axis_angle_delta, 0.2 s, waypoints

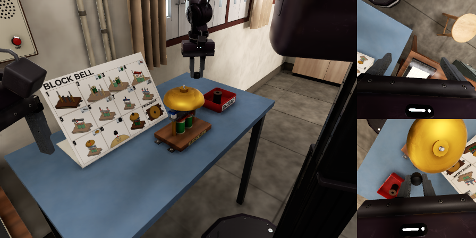R 352 -216 1050, 0 0 -100, 91 41 0, 24. L 451 440 1158, 0 0 -100, 0 100 0, 110. Base. Camera 180 572 1382, 25 -79 -56, -96 -29 0

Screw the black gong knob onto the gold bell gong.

right position: 1.6 4.6 2.3; rotation: 0.00 0.01 1.00 13.0; gripper: 1.4
left position: 0.0 0.0 0.0
base: 0.0 0.0 0.0
